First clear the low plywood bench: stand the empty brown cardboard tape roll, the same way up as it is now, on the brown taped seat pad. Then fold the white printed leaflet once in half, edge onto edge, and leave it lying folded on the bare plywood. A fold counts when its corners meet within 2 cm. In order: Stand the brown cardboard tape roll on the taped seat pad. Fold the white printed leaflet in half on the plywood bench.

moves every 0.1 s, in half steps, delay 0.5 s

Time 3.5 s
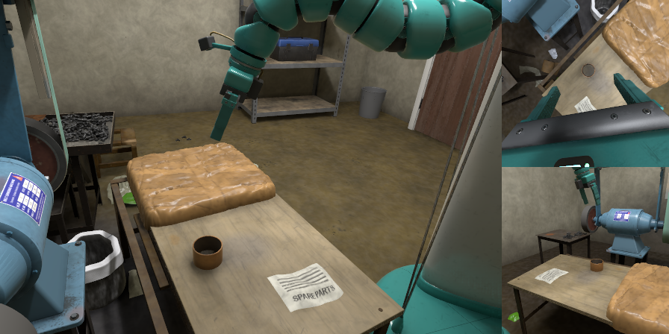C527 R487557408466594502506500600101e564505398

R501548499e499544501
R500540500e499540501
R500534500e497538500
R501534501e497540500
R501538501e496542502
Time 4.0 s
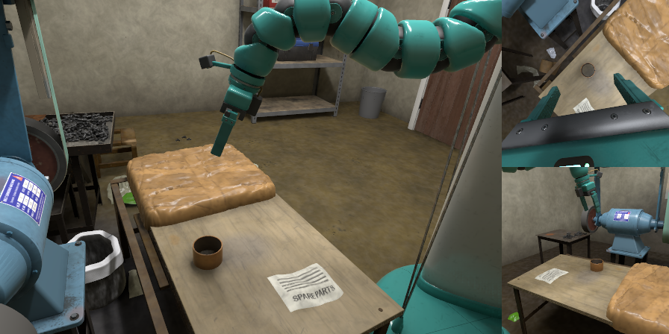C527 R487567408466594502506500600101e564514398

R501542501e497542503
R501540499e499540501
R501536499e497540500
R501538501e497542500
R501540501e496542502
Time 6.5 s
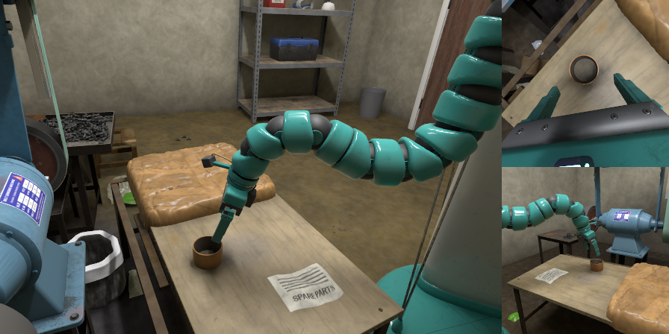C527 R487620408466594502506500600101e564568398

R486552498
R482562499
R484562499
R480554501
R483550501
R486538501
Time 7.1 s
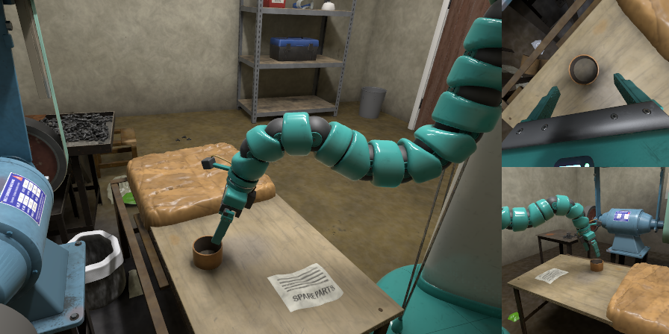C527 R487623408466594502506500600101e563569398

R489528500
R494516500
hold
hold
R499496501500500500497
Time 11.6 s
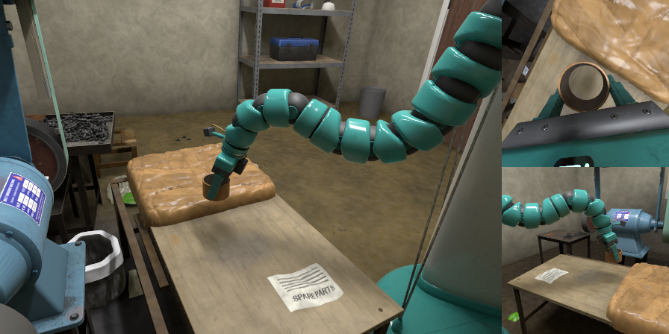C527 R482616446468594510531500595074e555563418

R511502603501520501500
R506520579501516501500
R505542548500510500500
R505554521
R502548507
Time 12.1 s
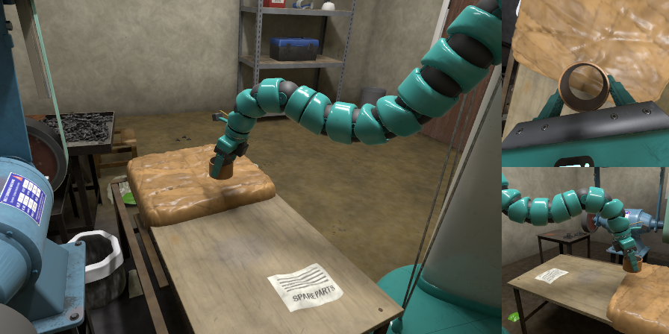C527 R484616475471594516548500588074e552559436

R500540497
R500530494
R501518496
hold
hold
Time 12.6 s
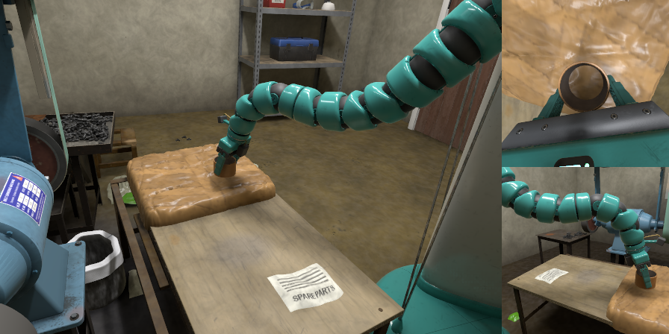C527 R485626491473594519557500582074e549557447

R501500499500500500526
hold
hold
hold
hold
hold
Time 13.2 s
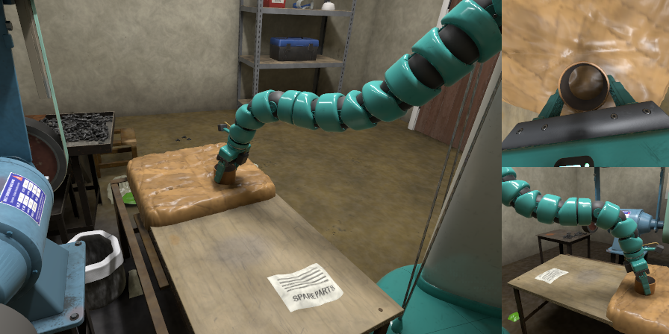C527 R485631490472594519557500582074e549558447

R504482496
R511458491
R519436485
R523422481e522496479
R529428466
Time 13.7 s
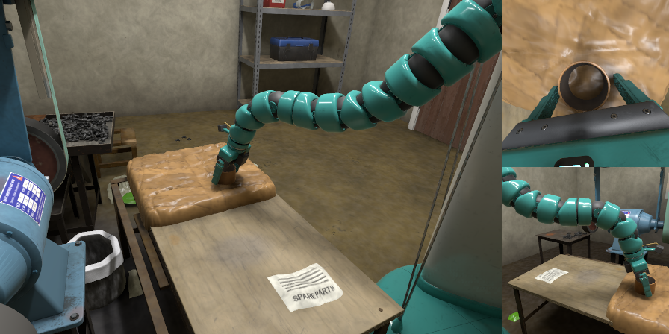C527 R485631490472594519557500582100e548558447

R531444444
R531466420
R533486405
R535498398
R534502395
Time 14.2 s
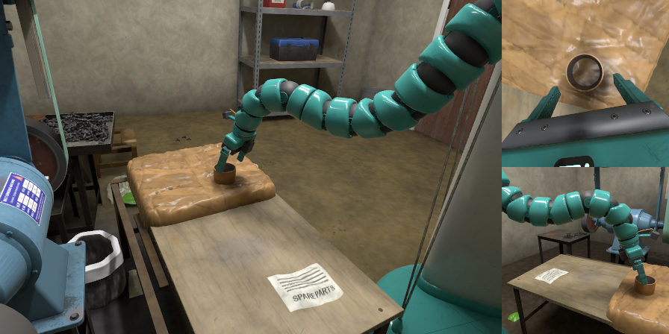C527 R490617487472594519557500582100e554559444

R536504394500498497500
R534506395500494497500
R534514395498488496500
R533518397498482493500
R536526400498476490503
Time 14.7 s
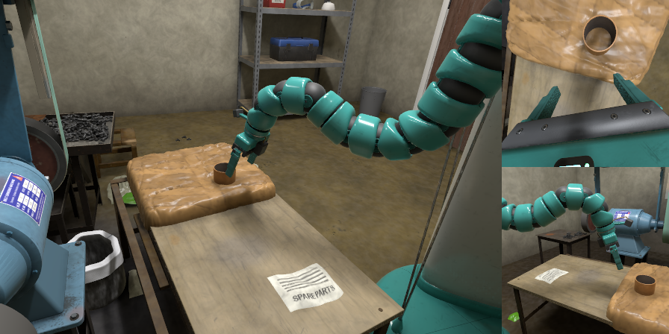C527 R499611464471594520557500582100e563563428

R531530408498468487500
R527530418498464487504
R526532425498464487500
R526532428498464487500
R524532430498464487500
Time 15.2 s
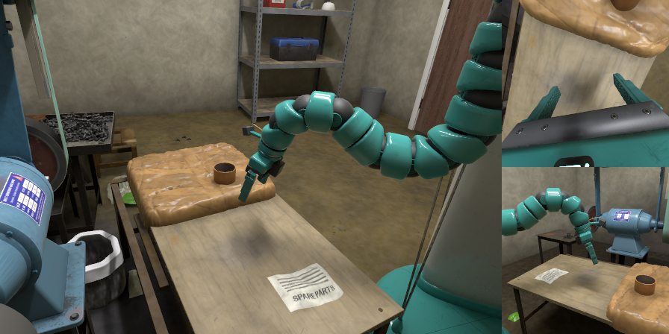C527 R508614437473595517548498588100e574568411

R524530430498466487500
R524530433498466487500
R526530434498464487504
R527530433498464487500
R527530433498466487505
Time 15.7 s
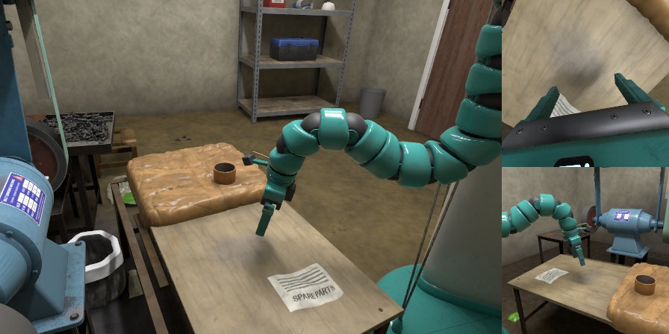C527 R516623417481598508518495598104e581571404

R527532433497466489500
R526528437497466489500
R522524444498470490500
R515518454498476493500
R513514466500484494500
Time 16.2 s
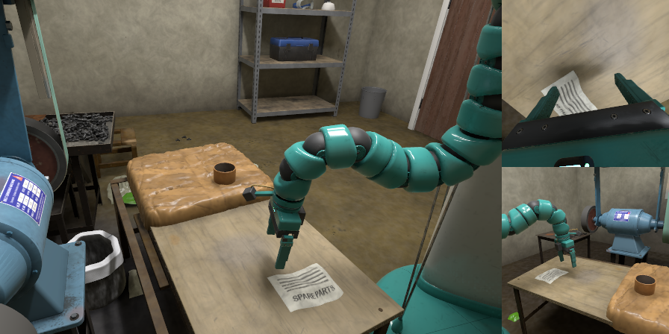C527 R522631399490599503485496599105e583573400

R509508481498490496500
R505502491
hold
hold
hold
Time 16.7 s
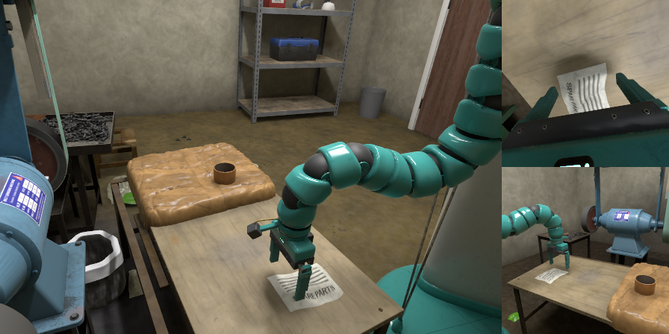C527 R528638384499600500459499591109e582575396

R494516503496500499497
R489530506493500496500
R489530506494500497510e485508502
R497522503496500499500e494508497
R503512497499500501500
R503504497503500503500
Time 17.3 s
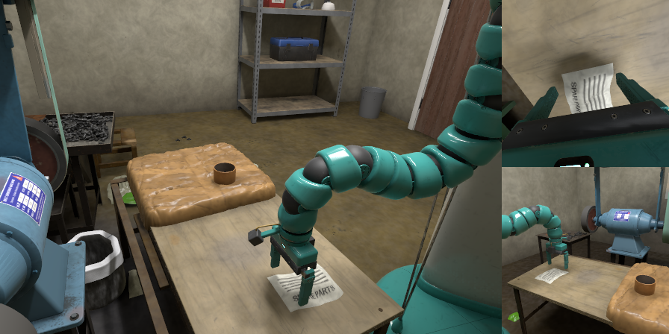C527 R528639382500600500457500590109e582575395

R501502496506500503500
R500504497507500504500
hold
R503500500503500503500
hold
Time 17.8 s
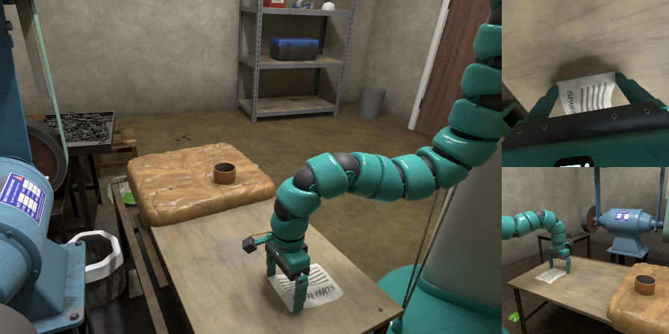C527 R527646383503600495457505590110e579577395

R500500500
hold
hold
R503500500500500500495
hold
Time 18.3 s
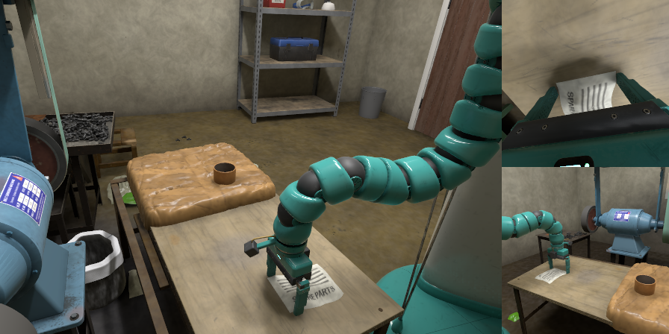C527 R527646382500600500457500590110e581577393

R503500500499500499495
hold
R500500500
hold
R501500499500500500494
hold
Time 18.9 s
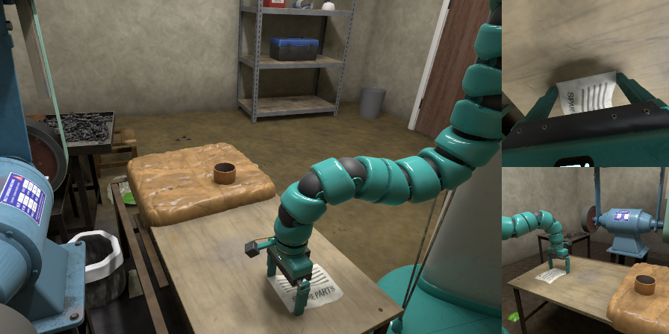C527 R527646382500600501456499590110e581577393

hold
hold
hold
hold
R500500500499500501494
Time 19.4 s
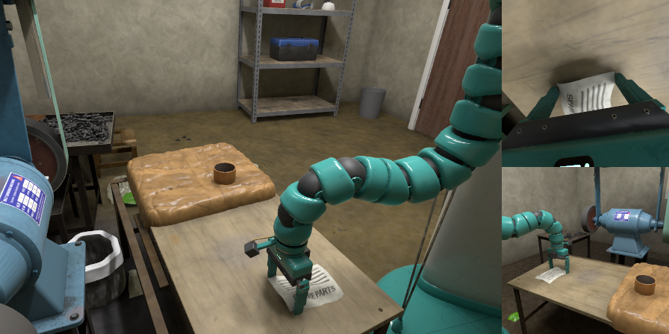C527 R527646382500600501456499590105e580577393

hold
hold
hold
R501500501499500499493
hold
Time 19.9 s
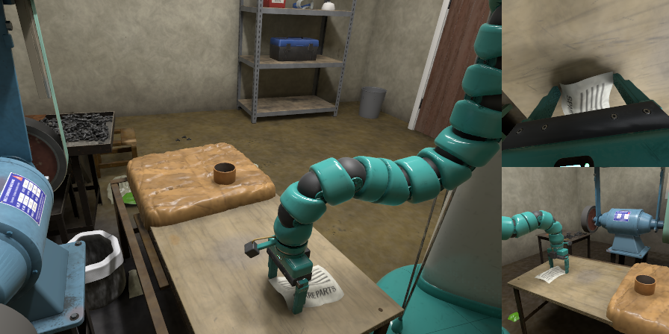C527 R527646382500600501456499590093e580577393

hold
R501500499
R501500499500498500490
R501498499500498500490
R501498499500500500500
hold
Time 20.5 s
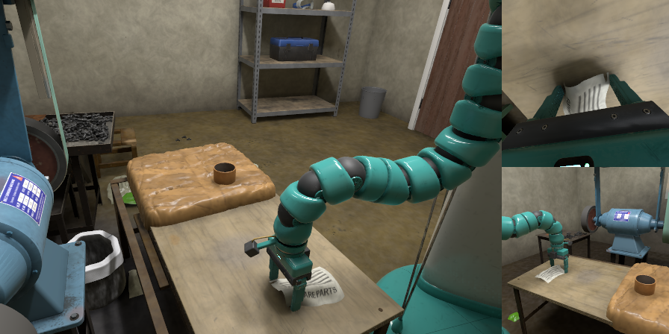C527 R527646382500600500457500590086e580577394

R501498501
R501498501500500500490
hold
hold
hold
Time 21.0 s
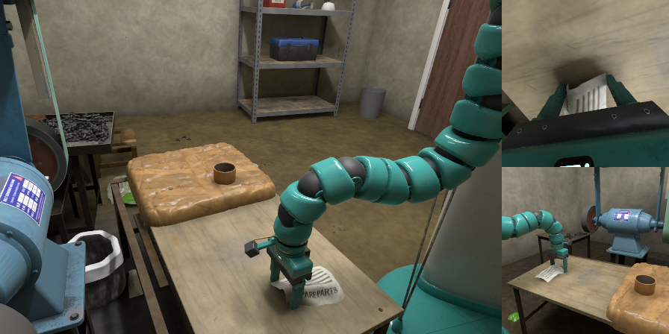C527 R527646382500600500456500590076e580577393

hold
hold
R500498500500500500490
R500498500500500500490
R500498500499500501495
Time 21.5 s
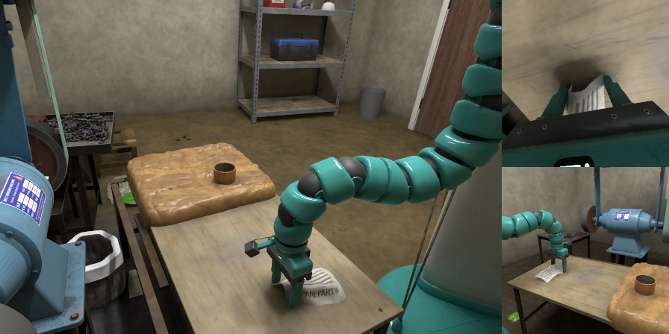C527 R527646382500600500456500590066e581577393

hold
R503500500500500500500
hold
hold
R500498500500500500487
hold
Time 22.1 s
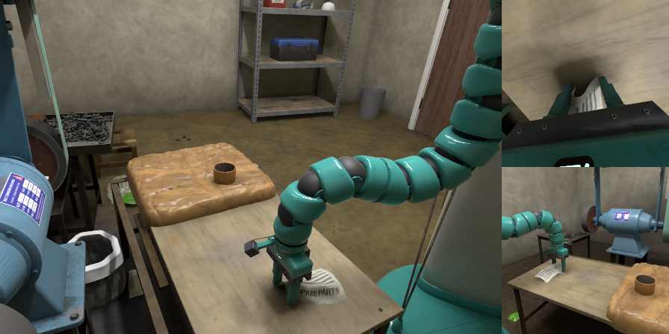C527 R527646382500600500456500590051e581577394

hold
hold
hold
hold
hold
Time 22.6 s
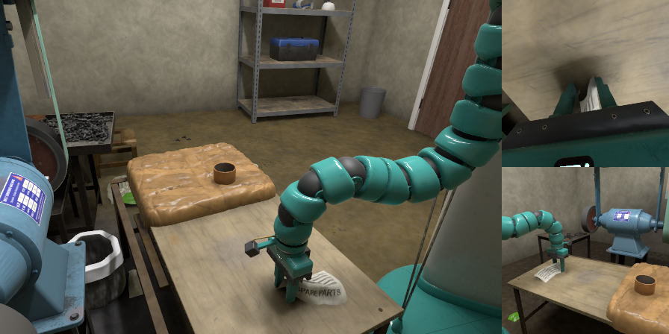C527 R527646382500600500456500590038e581577394

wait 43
R500500500500500500490
R500498500500500500490
R501498501500500500490
hold
hold
R501498499500500500497
hold
hold
hold
hold
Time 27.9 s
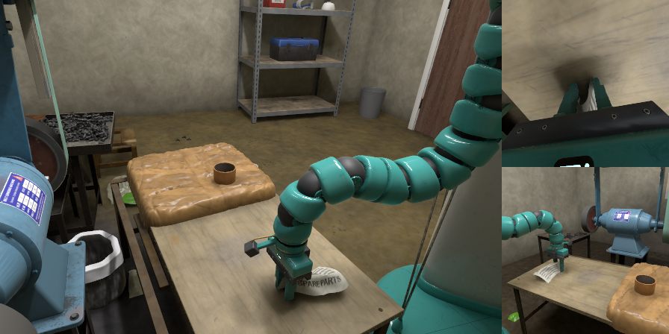C527 R527646383500600500456500590028e580577394

hold
hold
R500500500499500501520
hold
hold
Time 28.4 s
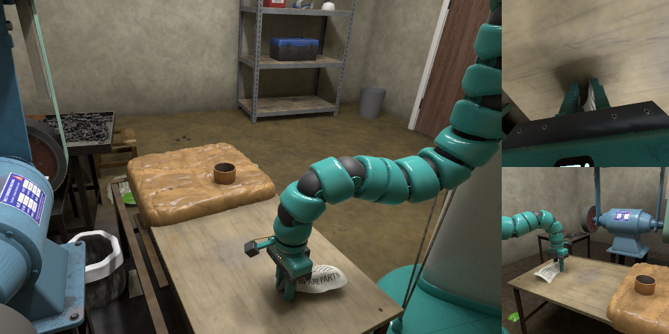C527 R527646382501600500456500590025e580577393

hold
hold
hold
hold
hold
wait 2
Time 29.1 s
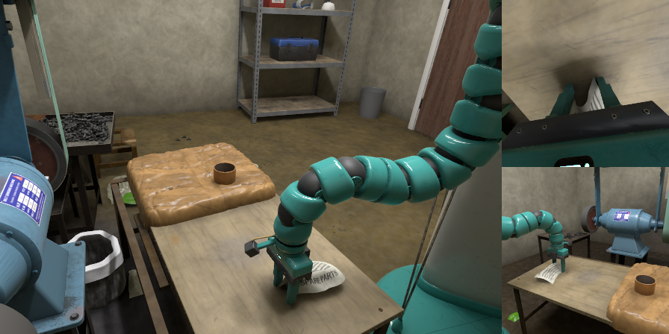C527 R527646382500600500456500590045e581577394

hold
hold
hold
hold
hold
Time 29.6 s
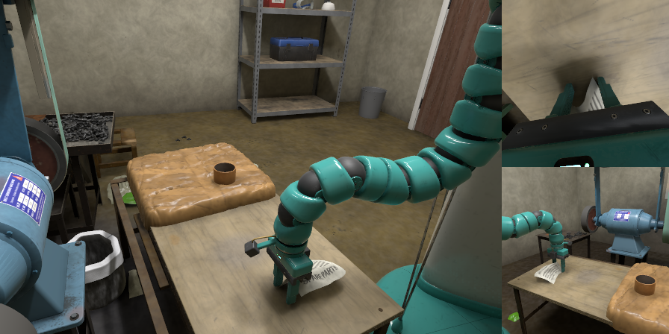C527 R527646382500600500456500590045e581577394

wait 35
R501496501500500500523
hold
hold
hold
hold
hold
R501498499500500500524
hold
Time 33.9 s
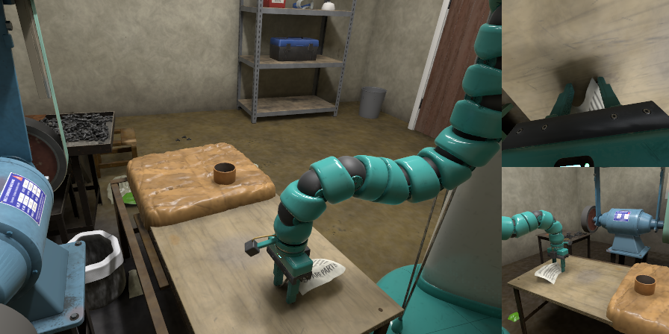C527 R527646383500600500456500590045e581577394

R500496500500500500521
R504494501
R507494501
R510492501
R510490501
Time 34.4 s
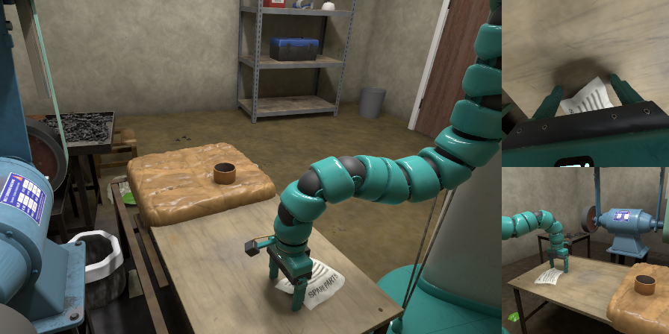C527 R527646382500600500456500590093e581577394

R507492501
hold
hold
R519480512500498500500
R536466526500492500500
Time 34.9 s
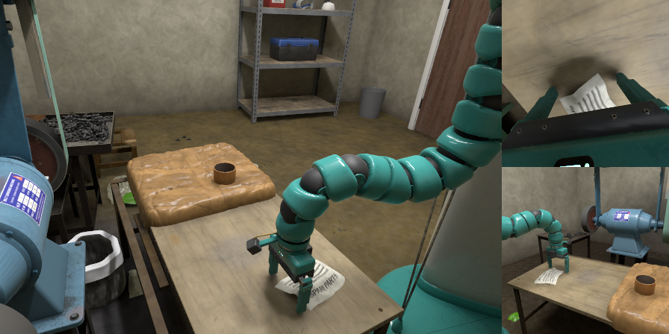C527 R528644383500600500456500590110e582577394

R551472539501482501500
R563492547500472500500
R568500550500466500500
R568504550501464499500
R562502544501468499500
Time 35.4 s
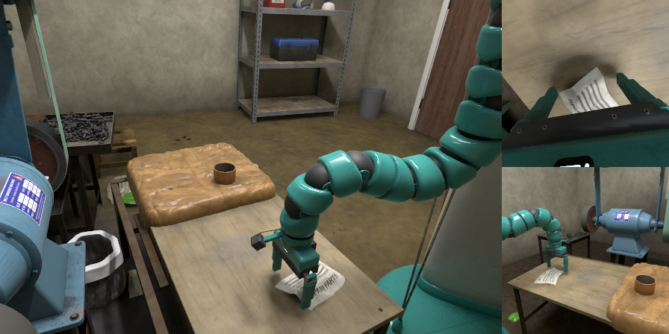C527 R531641384500600500455500589110e584577395

R551502536500472500500
R541504527500480500500
R526502519500486500500
R513498509
hold
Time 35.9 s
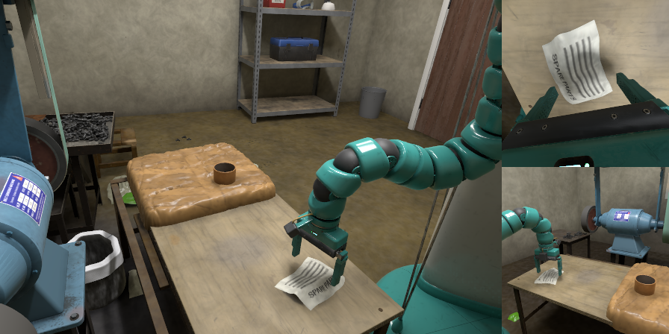C527 R547639396500600500433500574110e599576407

hold
hold
hold
R500506500499494499500
R497514500496490496500
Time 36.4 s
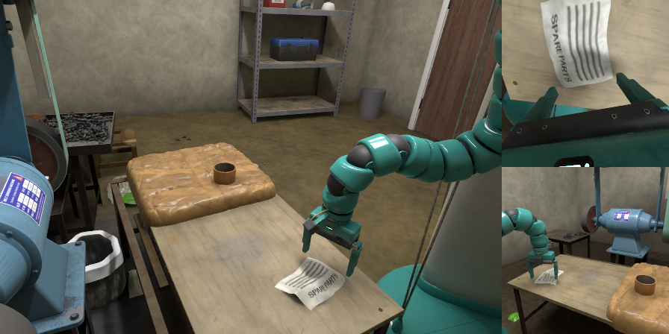C527 R555640402500600500423500564110e608575413

R496516499496488493500
R496516499497490494500
R499516499
R501516499500498500500
R504510498
R504504498501498501500
R504502498503500506500
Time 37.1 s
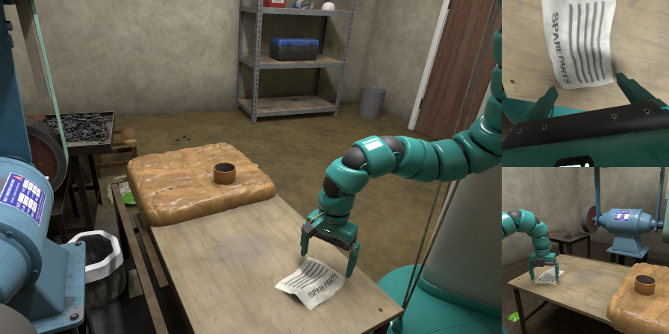C527 R554642402503600498420504560110e606575414

R503504497505500510500
hold
hold
hold
hold
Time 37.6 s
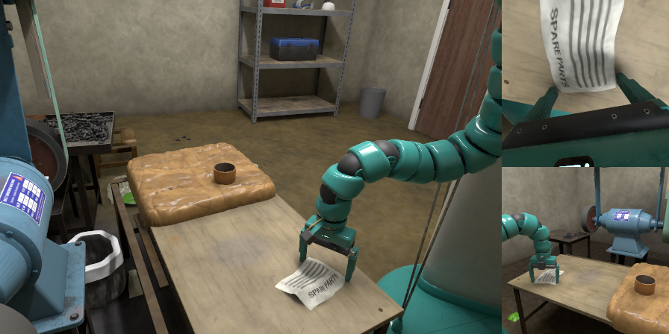C527 R554646401504600498418505557110e605576415

hold
R500500500501500501495
hold
R500500500500500500495
hold
hold
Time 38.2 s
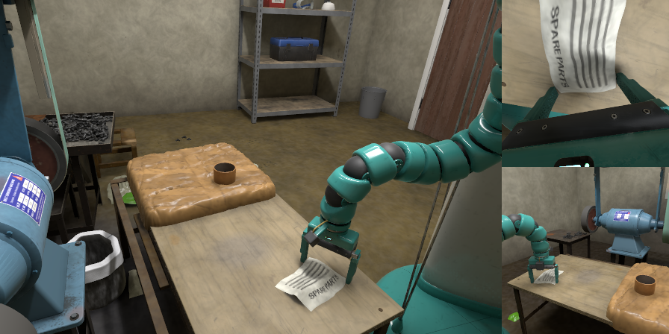C527 R554646401500600499418500557110e608576415

hold
R501500501501500501494
hold
hold
hold
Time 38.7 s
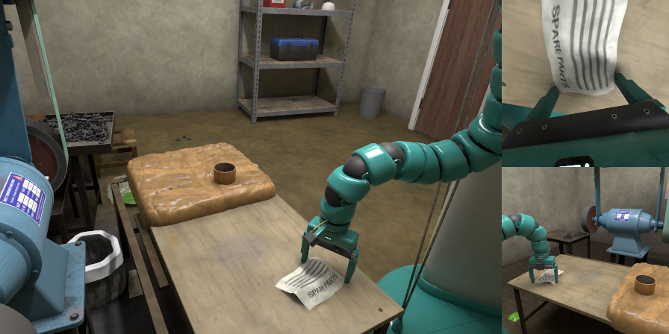C527 R554646401500600499418501557105e607576415

R500500500500500500493
hold
hold
hold
R501500499501500501490
R501500499501500501490
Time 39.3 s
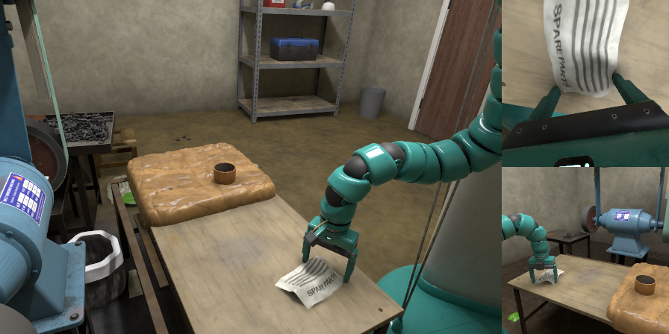C527 R554646401500600500418500557099e608576415

R500500500
hold
R500498500500500500490
hold
hold
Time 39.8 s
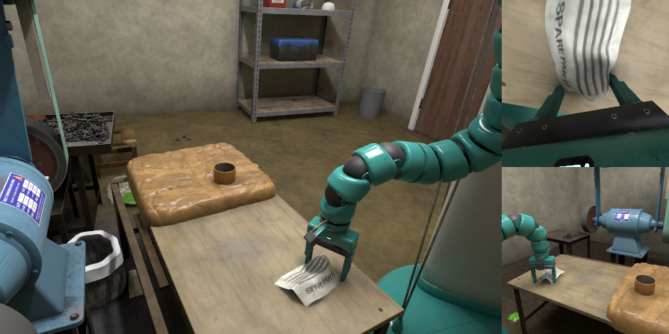C527 R554646401500600500418500557082e608576415

hold
hold
hold
hold
hold
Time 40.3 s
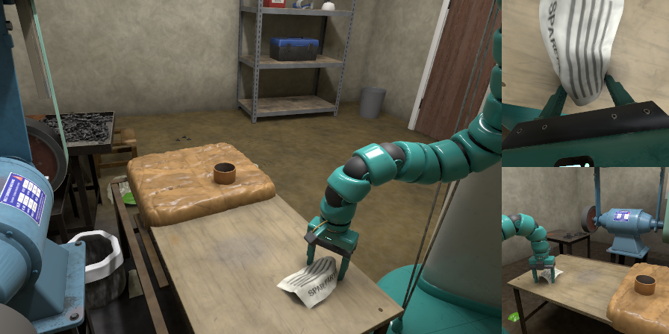C527 R554646401500600500418500557072e607576415

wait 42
R501498501500500500490
R501498501500500500490
R501498499500500500490
hold
R500498500500500500490
hold
hold
R501500499
R501500499500500500490
R500498500500500500490
R500498500500500500497
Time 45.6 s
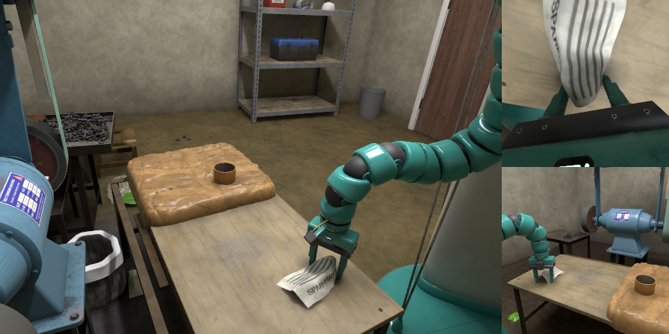C527 R554646401500600500418500557062e607576415

hold
R501500499501500501490
R500498500501500501490
R500498500500500500497
hold
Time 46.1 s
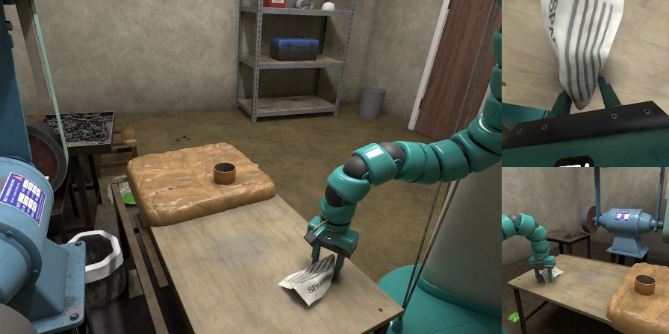C527 R554646401500600500418500557047e607576415

hold
hold
R503500500500500500490
R503500500500500500490
R500498500500500500494
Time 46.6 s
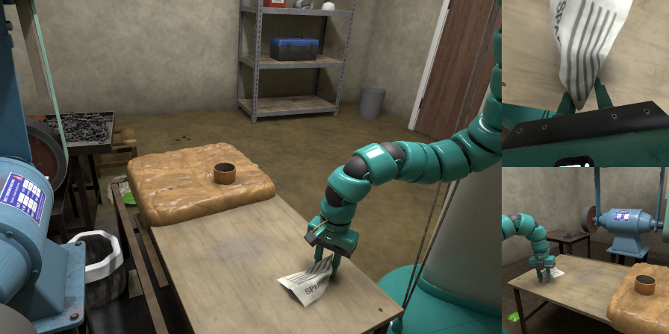C527 R554646401500600500418500557031e607576415

hold
hold
hold
hold
hold
